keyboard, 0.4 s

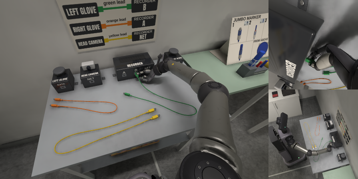R 22 524 569, -98 7 20, 5 100 -7, 3, tips 6 31 103, 18 46 106, 5 48 105, -8 36 47. Base. Head -26 50. Camera 569, 0 76 65, 100 0 0

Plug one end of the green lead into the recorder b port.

> d3 f3 s12 x3
